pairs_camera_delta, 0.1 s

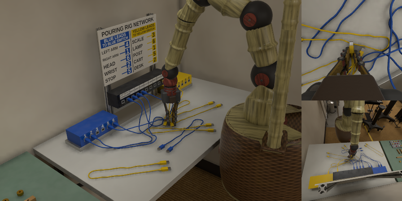R 106 108 1660, 5 89 44, -98 12 -13, 14. Base. Camera 864, -6 -89 -44

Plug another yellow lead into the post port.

position x=+0 y=+0 z=+0 grip=-6 | base forward=+0 left=+0 turn_left=+0.0
